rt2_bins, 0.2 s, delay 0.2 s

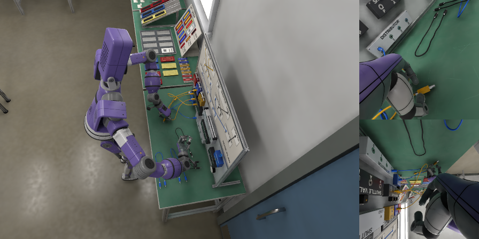R 455 -226 232, 52 76 39, -32 60 -73, 6, tips 18 32 106, 18 62 107, 6 44 74, -10 41 66. L 349 45 12, 1 -3 -100, -83 56 -2, 12, tips 18 -28 107, 18 -66 108, 7 -44 74, -10 -40 66. Base. Camera 153 -886 1576, 17 50 -85, 98 -19 8

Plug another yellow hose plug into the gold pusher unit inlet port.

0 128 128 128 128 128 128 237 128 128 128 128 128 128 128 128 128 128 128 128 128 128 127 128 128 128 223 128 128 128 128 128 128 128 128 128 128 128 128 128 128 128
